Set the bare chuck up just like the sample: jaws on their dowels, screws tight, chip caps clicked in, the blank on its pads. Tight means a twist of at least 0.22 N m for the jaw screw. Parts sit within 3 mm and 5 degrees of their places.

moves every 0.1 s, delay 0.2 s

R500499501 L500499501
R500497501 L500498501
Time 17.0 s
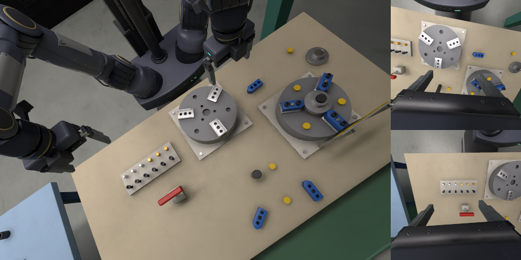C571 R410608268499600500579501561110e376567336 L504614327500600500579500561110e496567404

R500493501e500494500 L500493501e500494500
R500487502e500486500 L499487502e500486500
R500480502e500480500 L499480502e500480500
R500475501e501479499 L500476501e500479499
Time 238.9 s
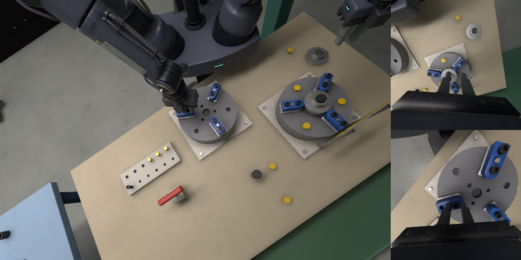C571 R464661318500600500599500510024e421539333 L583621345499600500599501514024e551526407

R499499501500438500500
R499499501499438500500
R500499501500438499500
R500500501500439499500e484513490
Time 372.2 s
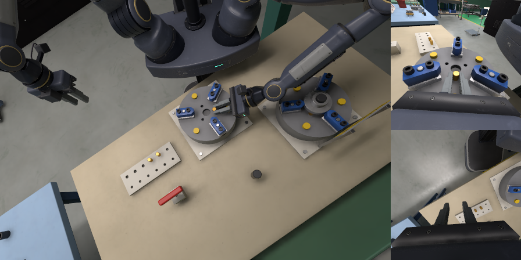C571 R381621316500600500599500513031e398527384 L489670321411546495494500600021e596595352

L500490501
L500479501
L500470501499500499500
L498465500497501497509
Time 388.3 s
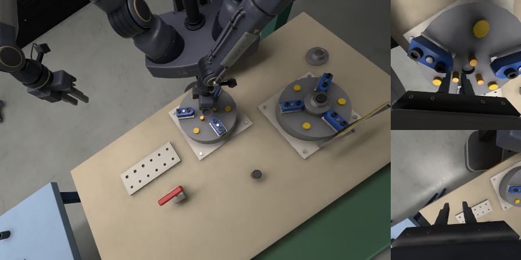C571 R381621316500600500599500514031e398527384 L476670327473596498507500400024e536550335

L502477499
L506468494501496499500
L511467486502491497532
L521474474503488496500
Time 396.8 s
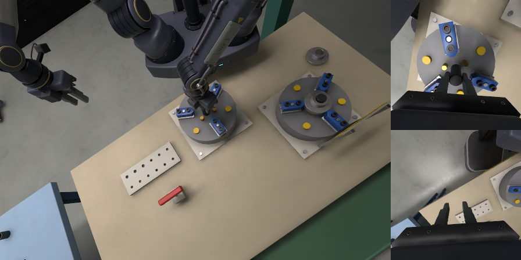C571 R381621316500600500599500513031e398527384 L480661320500600501575500434029e528544340

L500499501500500500511
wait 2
L501500501
L501496501
L501486501
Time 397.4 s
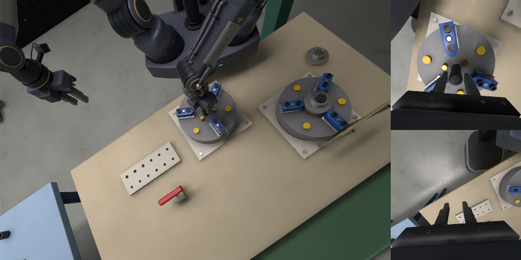C571 R381621316500600500599500513031e398527384 L480661320500600501575500434040e528544340

L503474500
L510467499500499501500
L522470497500499501536
L539483494500499500500
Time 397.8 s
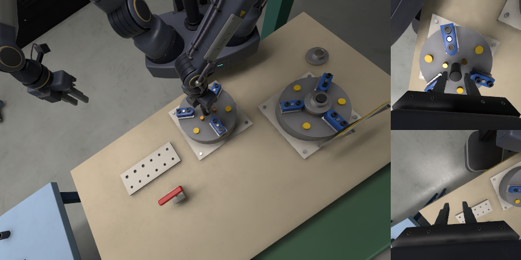C571 R381621316500600500599500514031e398527384 L481654319500600501575500434040e533540345

L551496492
L557501492
L558501495500499500500
L558501497
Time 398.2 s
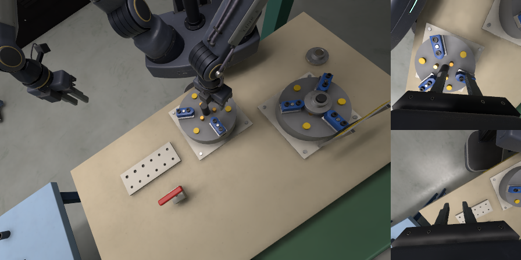C571 R381621316500600500599500514031e398527383 L497648316500600501576501435060e546537353

L557501501
L558501504500499499500
L556501507
L555502510499499500500
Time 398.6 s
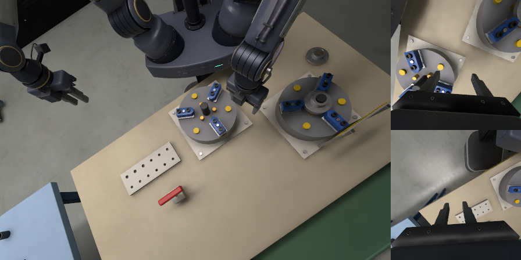C571 R381621316500600500599500514031e398527384 L522649315499600501576501435076e557536362

L555502515499499500500
L554501520
L553501524500499499500
L550502527
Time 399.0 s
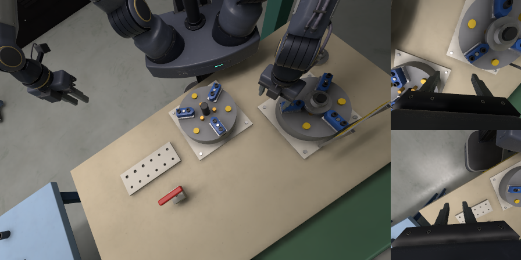C571 R381621316500600500599500514031e398527384 L545650320499600500577501436076e564535373

L547502531
L544501535500499500500
L542502540
L539505543500499499500
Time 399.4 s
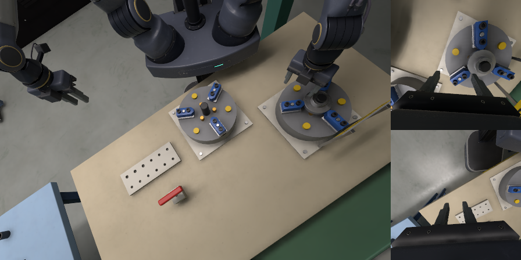C571 R381621316500600500599500514031e398527383 L566651331500600500578500437076e566533384

L535507545500499499500
L533510547
L529515547500499500500
L525523545
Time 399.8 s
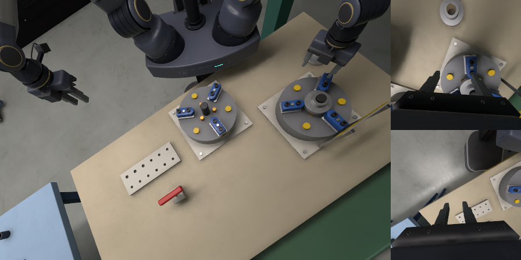C571 R381621316500600500599500514031e398527383 L582653349500600499579500439076e565531392

L522528544
L519531543
L517531543500499499500
L515528540
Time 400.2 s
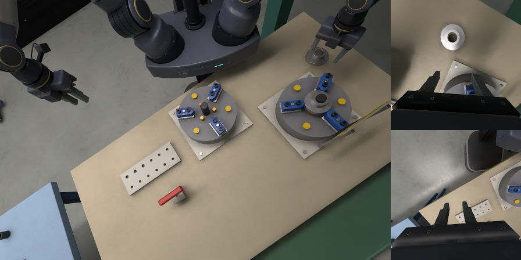C571 R381621316500600500599500514031e398527383 L592663367499600499579500439076e571535393

L512523535500499500500
L508516525
L505509515
L502504508
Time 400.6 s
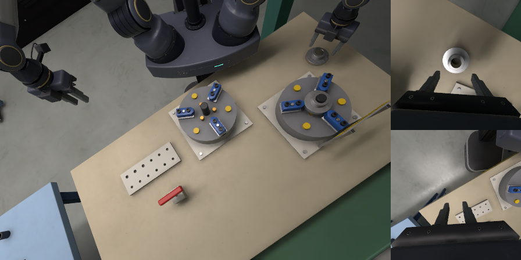C571 R381621316500600500599500514031e398527383 L598675383499600499580500440076e580542396

hold
hold
hold
hold
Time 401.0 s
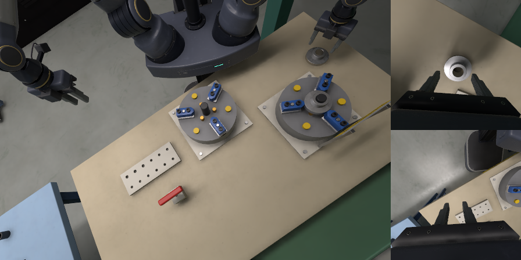C571 R381621316500600500599500514031e398527383 L599676385500600499580500440076e581542396

hold
L499500500
L499500499
hold
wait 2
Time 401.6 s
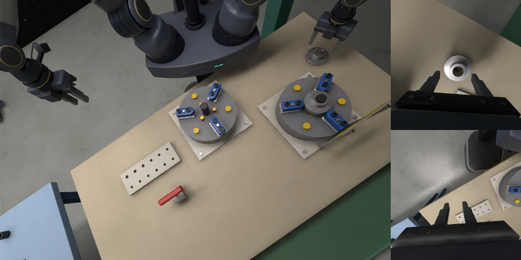C571 R381621316500600500599500514031e398527383 L599677385500600499580500440076e581542396

L502508499
L504516497501500499500
L503520497
L501518499
L500514501
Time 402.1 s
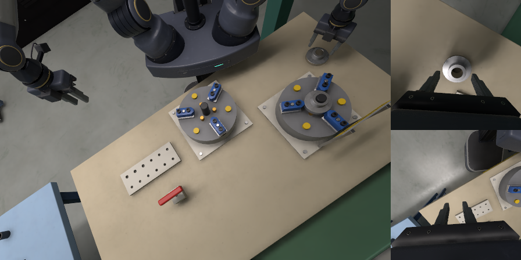C571 R381621316500600500599500513031e398527383 L600681384500600500580500440076e586547392

L500509501
hold
hold
L499500501
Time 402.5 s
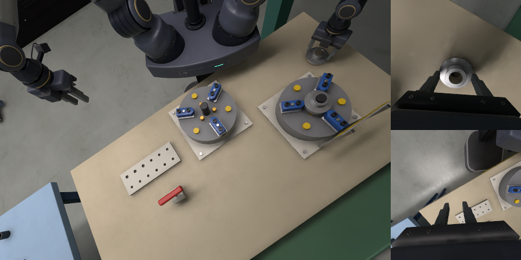C571 R381621316500600500599500514031e398527383 L600686384500600500580500440076e589550391

hold
L499500500500500500460
L499499500500500500460
L499499501500500500460
hold
L500500501500500500460
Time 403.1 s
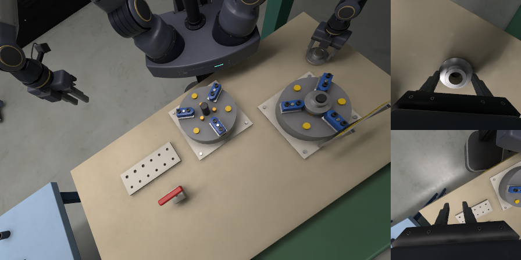C571 R381621316500600500599500514031e398527383 L600686384500600500580500440073e589550390

L500500500500500500460
L500498500500500500490
L500487500500500500490
L499473498500500500490
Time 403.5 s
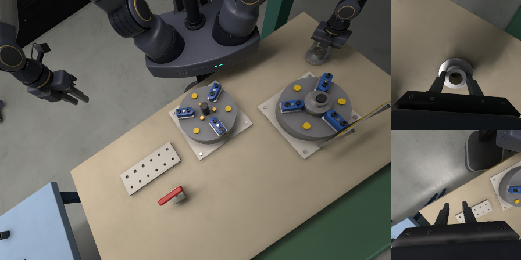C571 R381621316500600500599500514031e398527383 L600686384500600500580500440049e589550390

L496460489
L492452478
L488451468500501500500
L485453462
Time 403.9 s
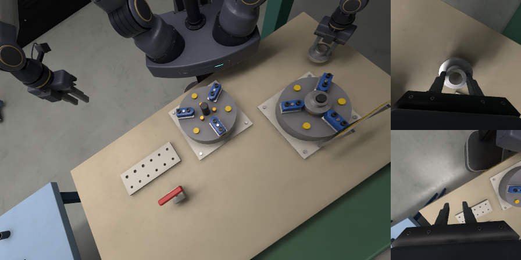C571 R382621316500600500599500513031e398527384 L599675381500600501580500440049e578540393

L483457460499501500500
L482459461
L479466459
L474474453500501500500
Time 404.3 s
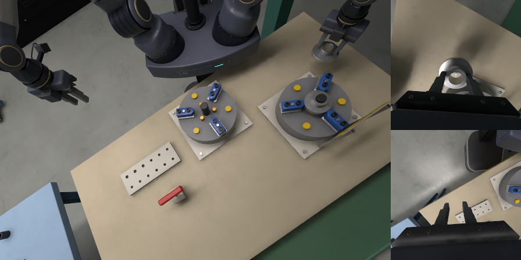C571 R381621316500600500599500513031e398527384 L593657366500600500579500439049e564531396

L470483452
L466487452
L463490455499501500500
L460493458e510507480
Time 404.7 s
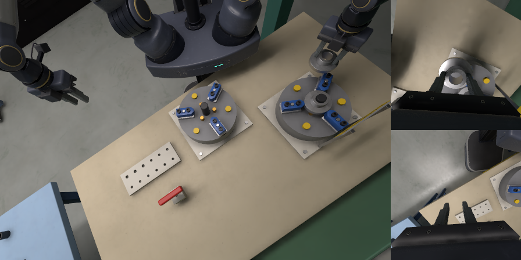C571 R381621316500600500599500514031e398527384 L581648346500600501579500439049e562530393

L456494460e509507477
L454494464499501500500e504507475
L451494469
L447494473
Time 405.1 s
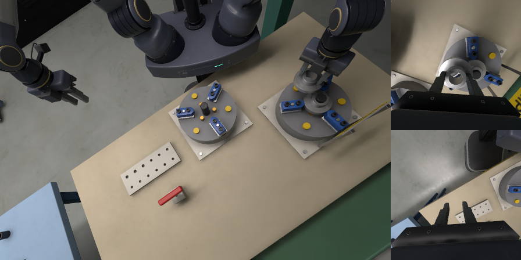C571 R381621316500600500599500514031e398526383 L566646331501600501578500438049e565532386

L445494478500501501500
L444494482
L443494486500501500500
L443494491
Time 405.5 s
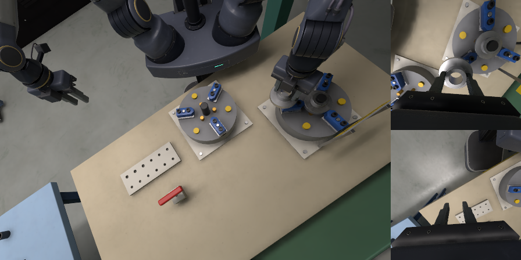C571 R381621316500600500599500514031e398527384 L542644318500600501577500437049e563535372

L442494496499501500500
L441494499499501501500
L442495503500501501500
L442495506
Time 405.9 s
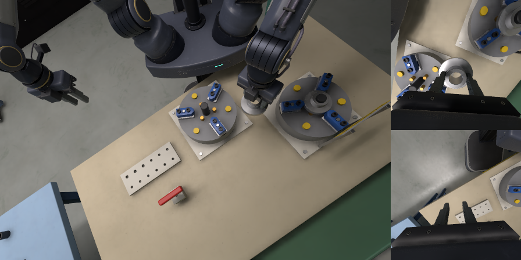C571 R381621316500600500599500514031e398527384 L518643314501600500577499436049e555536361

L441495509500501500500
L444496511
L451503512500501501500
L464512509500501501500e477509480
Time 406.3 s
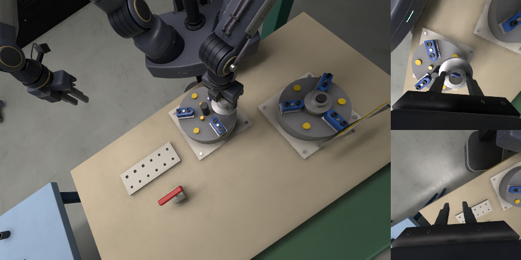C571 R381621316500600500599500513031e398527384 L493642317501600500576500435049e542537352

L481517506
L494515502
L502508501
L502501501
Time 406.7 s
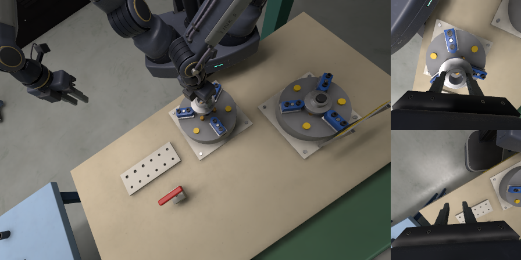C571 R381621316500600500599500514031e398526384 L480648320500600501575500434049e535540345

hold
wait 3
L502497501
hold
L502498502
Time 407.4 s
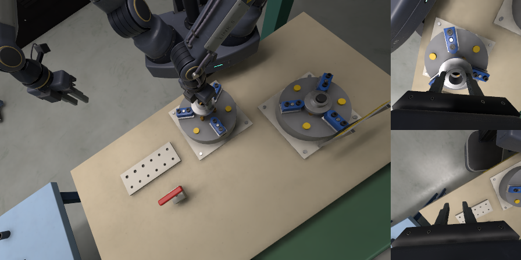C571 R381621316500600500599500513031e398526384 L480650320500600500575500434049e535541345

L501498502
hold
hold
hold
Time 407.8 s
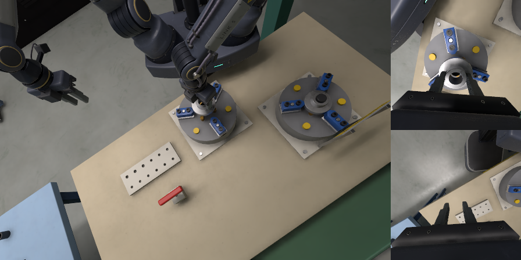C571 R381621316500600500599500514031e398526384 L480650320500600500575500434049e535540345

L501499501
L501501501
L501502501
L500502501
L500502501
L501503502
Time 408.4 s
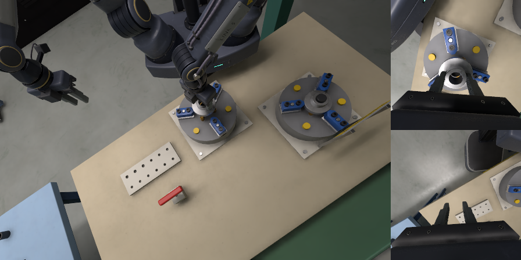C571 R381621316500600500599500514031e398526384 L480651320500600500575500434049e534541344

L501503502
L501503501
L501502501
L501502501
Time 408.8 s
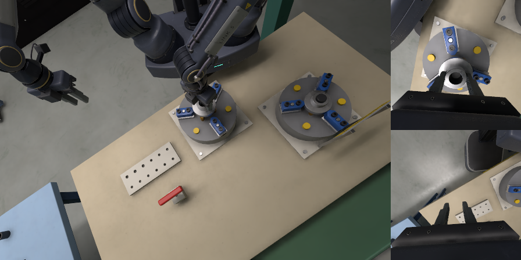C571 R381621316500600500599500514031e398526384 L480653320500600500575500434049e533542343

L500502501
L500502501
L501502501
L501503501
